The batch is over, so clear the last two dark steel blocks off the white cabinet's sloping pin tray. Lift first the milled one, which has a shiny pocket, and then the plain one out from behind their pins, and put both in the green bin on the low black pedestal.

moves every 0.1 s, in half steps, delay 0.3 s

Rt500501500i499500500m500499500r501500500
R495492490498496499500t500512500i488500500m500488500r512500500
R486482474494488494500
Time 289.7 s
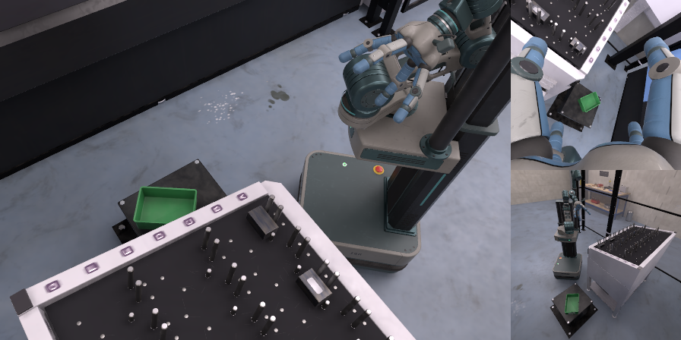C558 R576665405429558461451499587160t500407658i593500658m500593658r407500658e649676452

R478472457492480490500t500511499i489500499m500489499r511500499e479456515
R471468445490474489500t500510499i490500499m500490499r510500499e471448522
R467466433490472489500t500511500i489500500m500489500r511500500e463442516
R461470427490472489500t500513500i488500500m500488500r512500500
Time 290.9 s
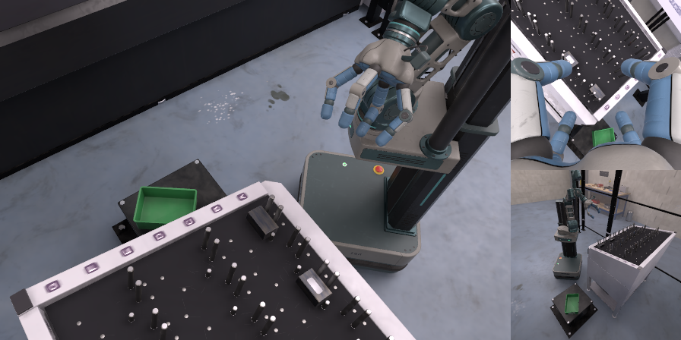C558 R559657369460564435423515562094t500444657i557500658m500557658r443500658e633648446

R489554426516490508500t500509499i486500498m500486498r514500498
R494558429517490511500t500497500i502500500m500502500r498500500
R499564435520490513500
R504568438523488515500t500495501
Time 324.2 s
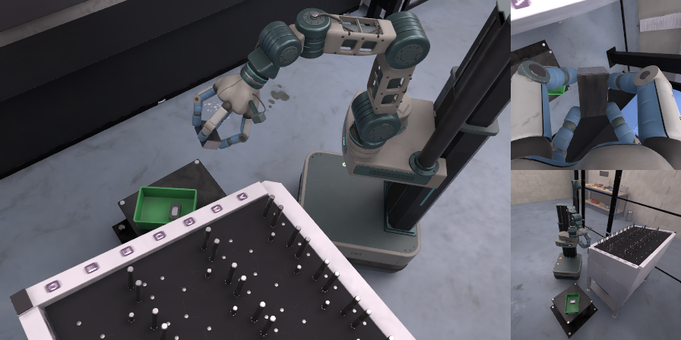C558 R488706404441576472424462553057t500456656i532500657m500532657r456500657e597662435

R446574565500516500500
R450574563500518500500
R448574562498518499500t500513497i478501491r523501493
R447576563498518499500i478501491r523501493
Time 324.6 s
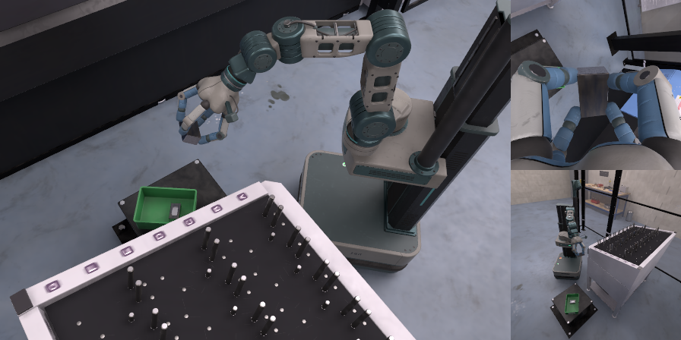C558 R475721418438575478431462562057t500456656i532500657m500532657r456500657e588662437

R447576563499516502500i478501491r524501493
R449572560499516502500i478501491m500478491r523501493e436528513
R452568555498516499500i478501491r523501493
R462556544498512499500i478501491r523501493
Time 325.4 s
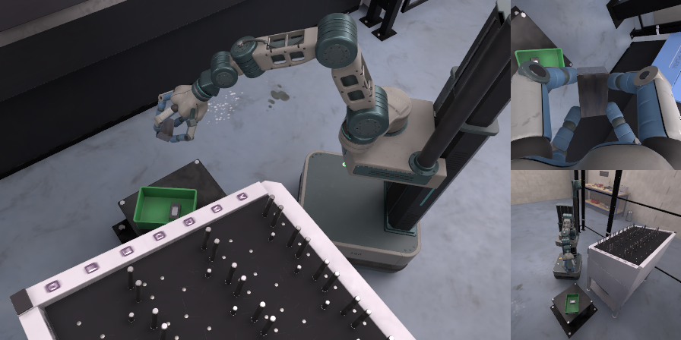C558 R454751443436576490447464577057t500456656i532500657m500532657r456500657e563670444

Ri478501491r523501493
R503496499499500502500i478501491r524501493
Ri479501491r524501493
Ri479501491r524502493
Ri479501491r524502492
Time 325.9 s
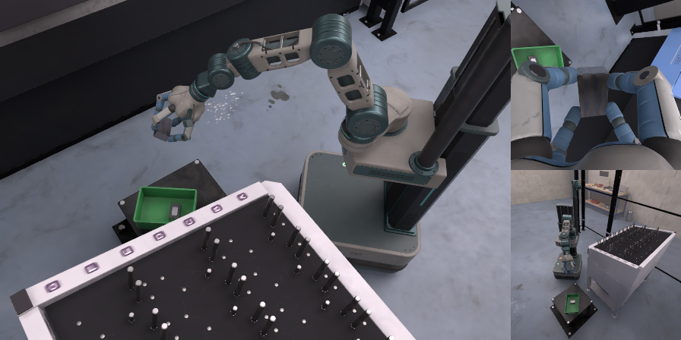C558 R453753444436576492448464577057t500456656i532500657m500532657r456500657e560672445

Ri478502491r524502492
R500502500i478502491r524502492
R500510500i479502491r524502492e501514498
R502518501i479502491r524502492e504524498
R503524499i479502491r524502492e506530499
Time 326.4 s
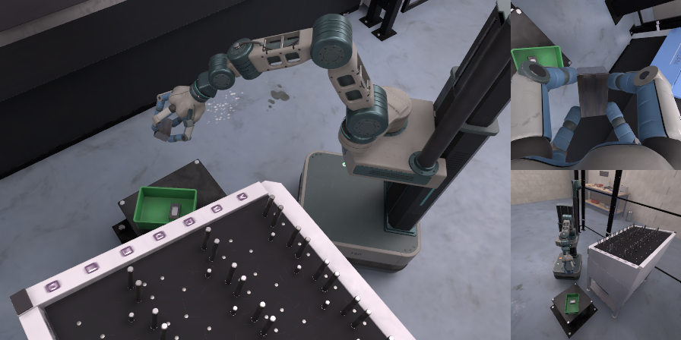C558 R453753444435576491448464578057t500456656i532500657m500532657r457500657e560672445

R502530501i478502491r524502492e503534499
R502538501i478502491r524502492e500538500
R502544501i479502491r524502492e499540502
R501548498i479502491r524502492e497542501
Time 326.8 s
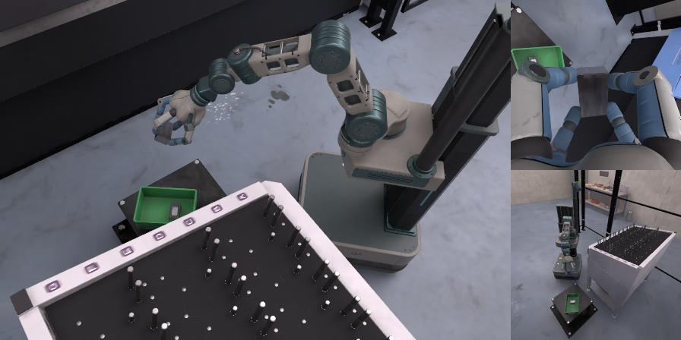C558 R453758444435576491448464577057t500456656i532500657m500532657r457500657e560676445

R502542501i479502491r524502492e500542500
R503536499i479502491r524502492e503540499
R502536501i479502491r524502492e503540499
R500538500i479502491r524502492e502540501
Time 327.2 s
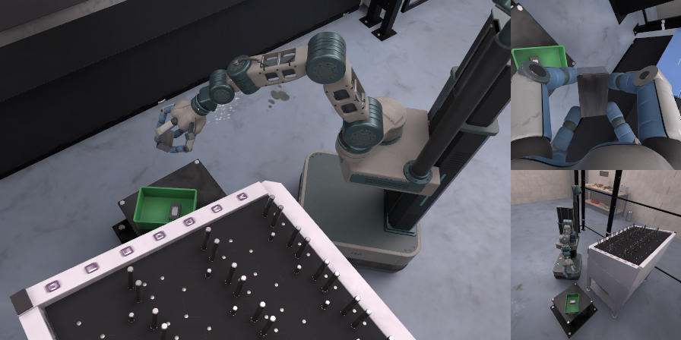C558 R453768444435576491448464577057t500456656i532500657m500532657r457500657e559685445

R502536501i479502491r524502492e503540499
R502534501i479502491r524502492e503538499
R503534499i479502491r524502492e503538499
R501538498i479502491r524502492e502540501
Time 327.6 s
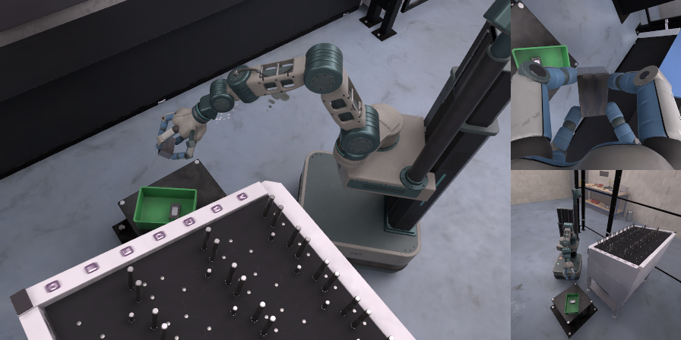C558 R453777444435576491448464577057t500456656i532500657m500532657r457500657e559693445

R502542501i479502491r524502492e502542501
R502540501i479502491r524502492e502542501
R502536501i479502491r524502492e503542499
R500536500i479502491r524502492e503542499
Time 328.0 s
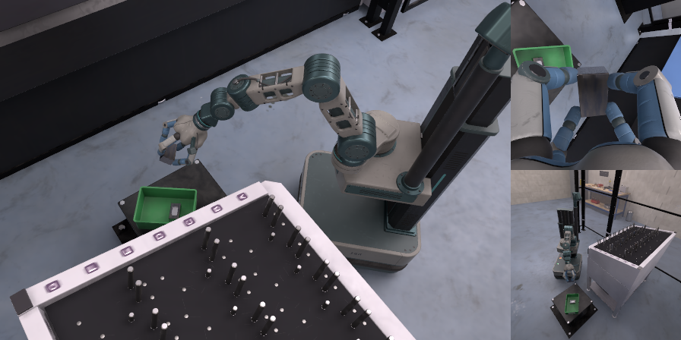C558 R453785444435576491448464577057t500456656i532500657m500532657r457500657e559702445

R502540501i479502491r524502492e500542500
R502540501i479502491r524502492e500540500
R503534499i479502491r524502492e503538499
R501534498i479502491r524502492e503538499
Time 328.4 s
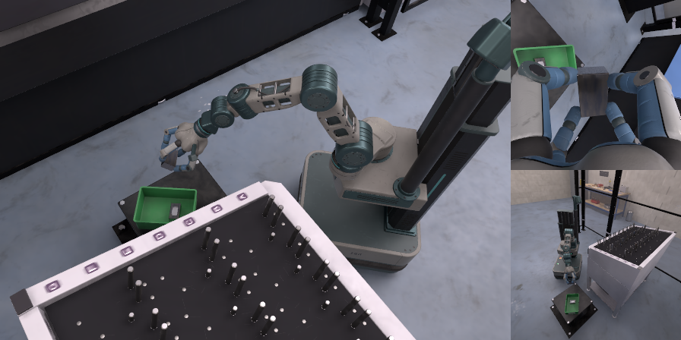C558 R453794444435576491448464577057t500456656i532500657m500532657r457500657e559711445

R502536501i479502490r524502491e503540499
R502538501i479502490r524502491e502540501
R502538501i479502491r524502492e502542501
R500538500i479502491r524502492e503542499
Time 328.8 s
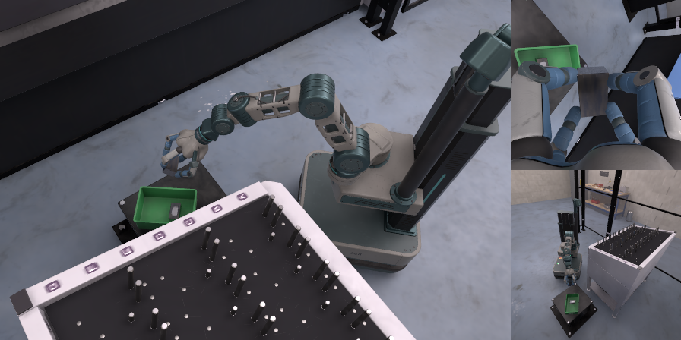C558 R453802444435576491448464577057t500456656i532500657m500532657r457500657e559719445

R500536500i479502491m499479491r524502492e503542499
R501538498i479502491m499479491r524502492e503542499
R502542501i479502491r524502492e503542499
R502538501i479502491r524502492e502540501
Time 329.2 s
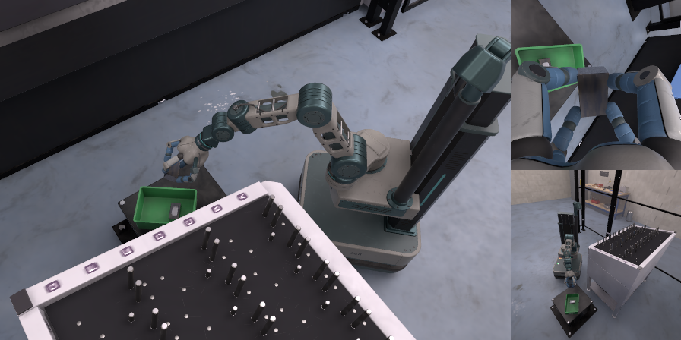C558 R453811444435576491448464577057t500456656i532500656m500532657r457500657e559728445

R502538501i479502491r524502492e502540501
R502540501i479502491r524502492e503542499
R502540501i479502491r524502492e501542498
R500534500i479502491r524502492e503538499
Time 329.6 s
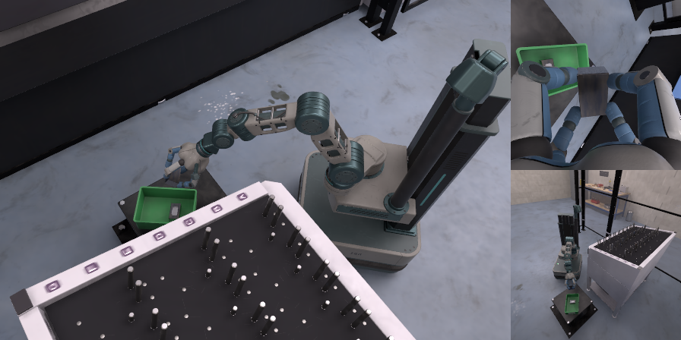C558 R453820444435576491448464577057t500456656i532500656m500532657r457500657e559737445

R501534498i479502491r524502492e502538501
R502538501i479502491r524502492e502540501
R502540501i479502491r524502492e503542499
R502538501i479502491r524503492e503542499
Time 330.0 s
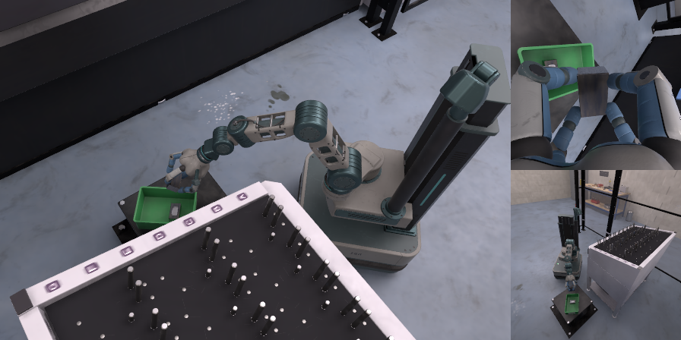C558 R453829444435576491448464577057t500456656i532500656m500532657r457500657e559746445

R501536498i479502491r524503492e503540499
R501532498i479503491r524503492e503538499
R500526500i479503491r524503492e504536501
R502518501i479503491r524503492e506530499
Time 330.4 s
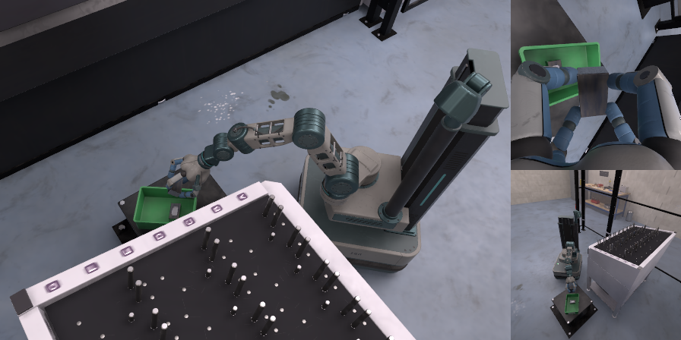C558 R453838444435576491448464577057t500456656i532500656m500532657r457500657e559754445

R502512501i479503491r524503492e504518501
Ri479503491m499479491r524503491e500508500
Ri479503491m499479491r524503491
Ri479503491r524503492
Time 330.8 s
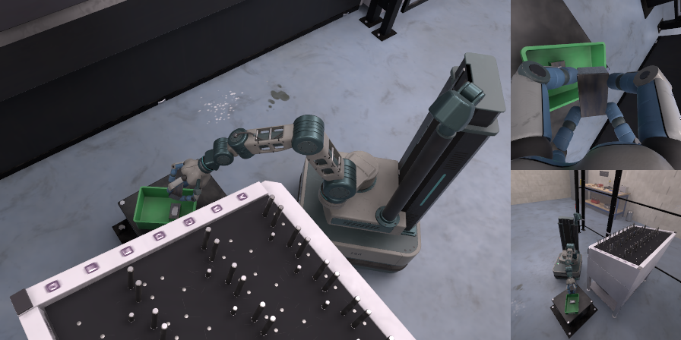C558 R453843444435576491448464578057t500456656i532500656m500532657r457500657e560762444

Ri479503491r524503492
Ri479503491r524503492
Ri479503491m499479492r524503492
R494502501501500498500i479503491m499479492r524503492
R476518504503500492500i479503491m499479492r524503492
R453538505504502483500i479503491m499479491r524503491
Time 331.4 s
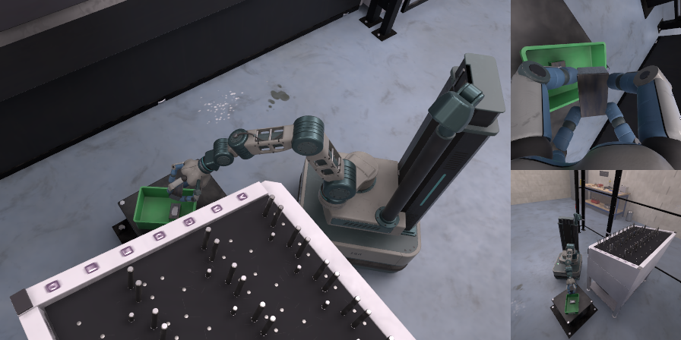C558 R453844444435576491448464577057t500456656i532500656m500532657r457500657e560763444

R435554508506502476500i479503491m499479491r524503491
R428562508507502474500i479503491m499479491r524503491
R425566509507502474500i479503491m499479491r524503491
R428566508508502477500i479503491m499479491r524503491
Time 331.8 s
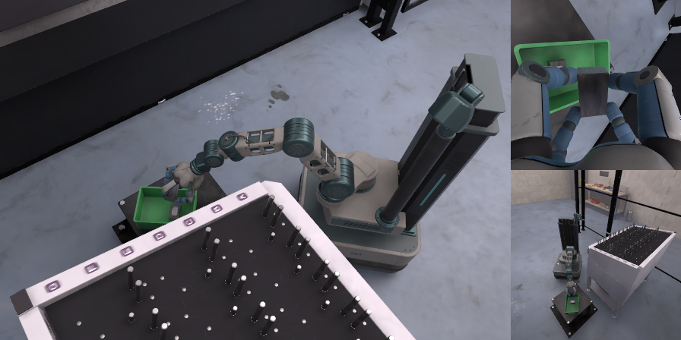C558 R447850445442581494445467577057t500456656i532500656m500532657r457500657e553767445

R441568507506500483500i479503491m499479491r524503491
R456570502503500488500i479503491m499479491r524503491
R470570502503500492500i479503491r524503492
R481570500502500494500i479503491m499479492r524503492
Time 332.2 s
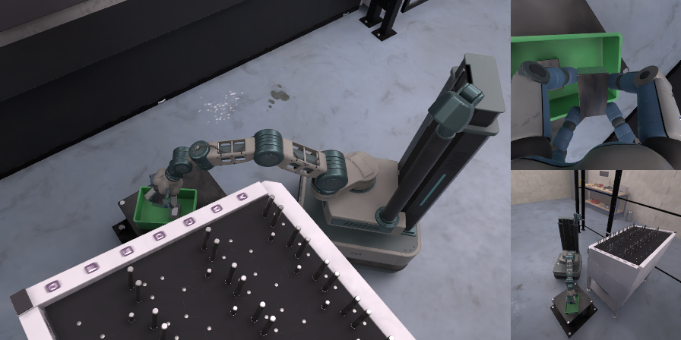C558 R434863446458591499441473576057t500456656i532500656m500532657r457500657e531785448

R487568498i479503491m499479492r524503492
R491562499500500500500i479503491r524503492
R493548500500500500500i479503491m499479491r524503491
R497532501i479503491m499479491r524503491
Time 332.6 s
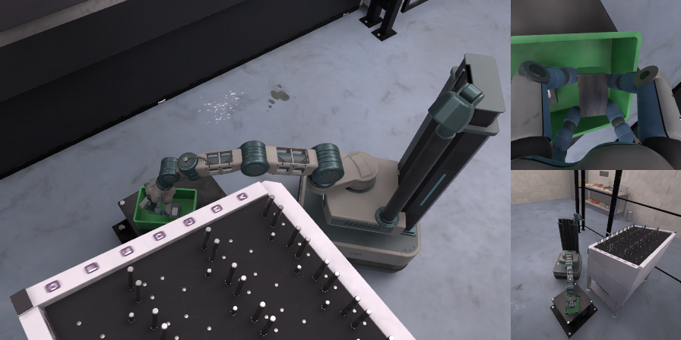C558 R427881447466594501439477576057t500456656i532500656m500532657r457500657e521805451

R497514501i479503491m499479491r524503491
R498500499i479503491m499479491r524503491
Ri479503491m499479491r524503491
Ri479503491m499479491r524503491
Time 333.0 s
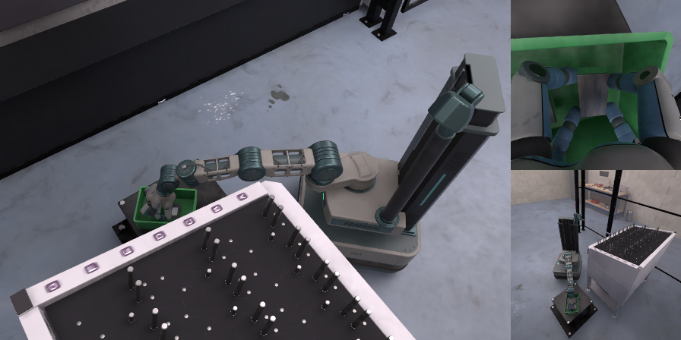C558 R427891447467594502439477576057t500456656i532500656m500532657r457500657e519815452

R500500500t500512498i481503492m499481493r522503493
Rt500505499i491501497m500491497r510501497
Rt500499500i501500500m500501500r499500500
Rt500497500i502500500m500503500r497500500
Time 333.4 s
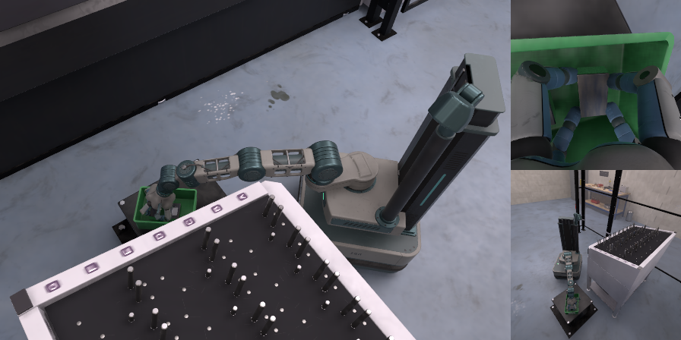C558 R426892447466594501439477576057t500456656i532500656m500532657r457500657e519816452

Rt500496500i504500500m500504500r496500500
Rt500492500i515500500m500516500r492500500
Rt500492500i517500499m500517499r492500500
Rt500497501i512500500m500512500r496500501
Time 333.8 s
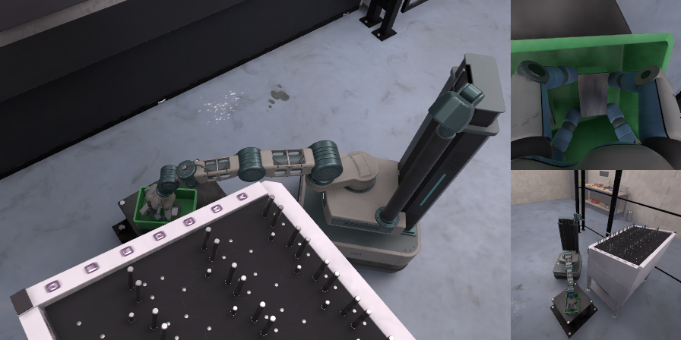C558 R426892447466594502439477576062t500454657i535500657m500535657r454500657e519816452

R501500498t500502500m500504500r501500500
R501486498t500504500
R500466500r503500500
R502442501
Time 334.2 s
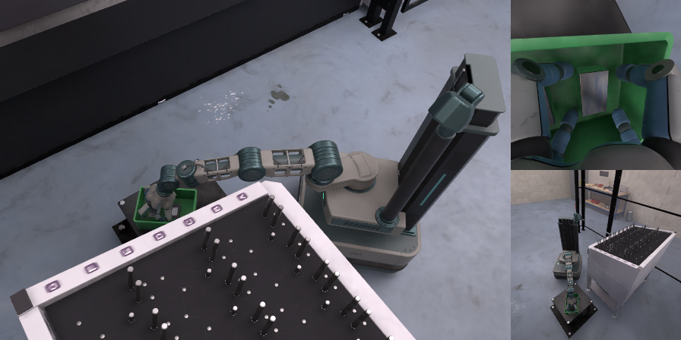C558 R426891447466594501439477576084t500447657i550500657m500550657r447500657e519816452

R506426502501500503500
R514412500498500506500e528414487
R522406500498500511500e540406483
R534406499497500512500
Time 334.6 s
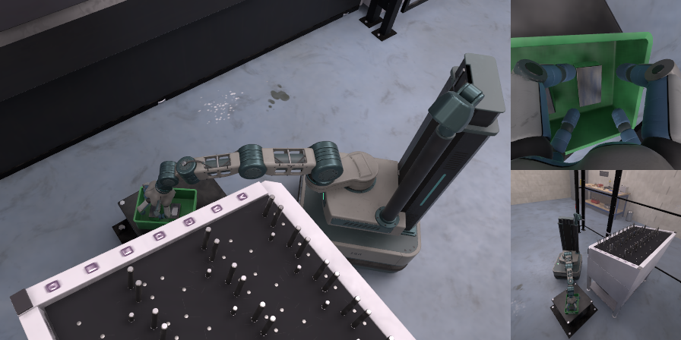C558 R426883447466594501439477576081t500450657i550500657m500550657r450500657e519811452

R548410496496498517500
R561416494493498522500
R571422494492498523500
R573426495492500523500
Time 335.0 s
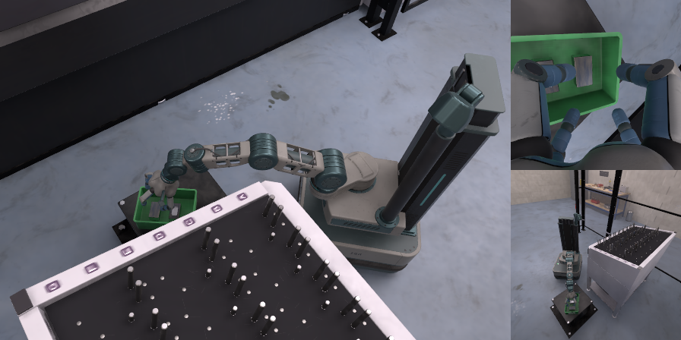C558 R432864446458591499441473576080t500450657i550500657m500550657r451500657e527792449

R570430491493500522500
R559442493495500518500
R545456496496498514500
R525474498497498508500
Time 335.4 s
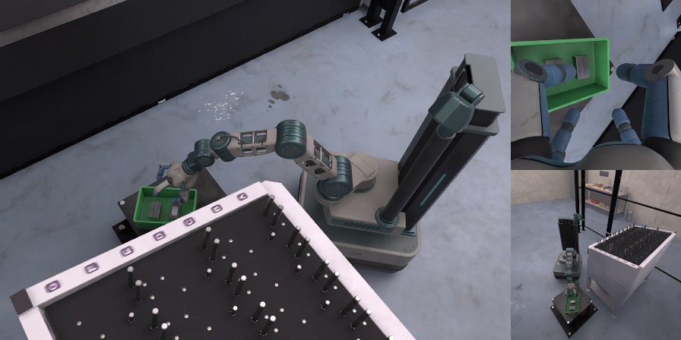C558 R445847445442581494445467577080t500450657i550500657m500550657r451500657e548770446

R510490499
hold
hold
R500500500
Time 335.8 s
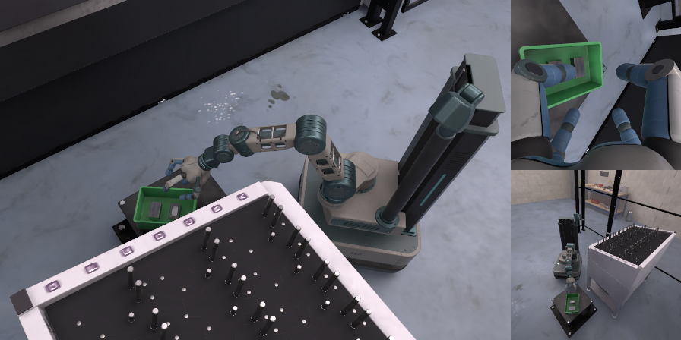C558 R453839444435575492448464577080t500450657i550500657m500550657r451500657e562762445

hold
hold
hold
hold
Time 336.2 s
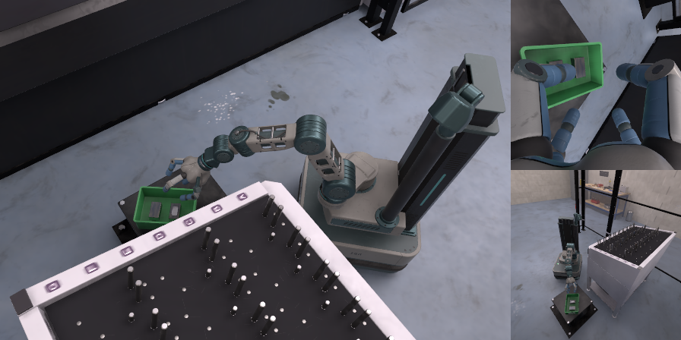C558 R453839444435576492448464577080t500450657i550500657m500550657r451500657e562762445

hold
hold
hold
hold
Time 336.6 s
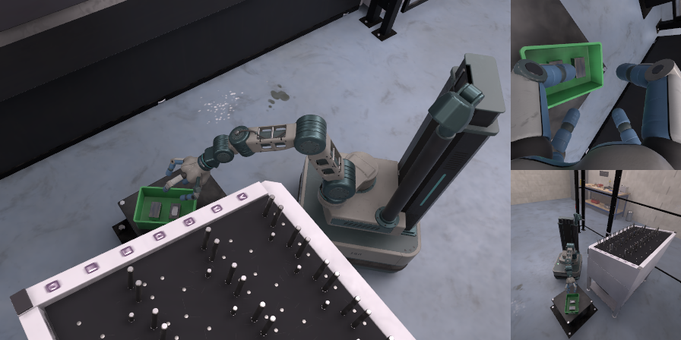C558 R453839444435576492448464577080t500450657i550500657m500550657r451500657e562762444

done
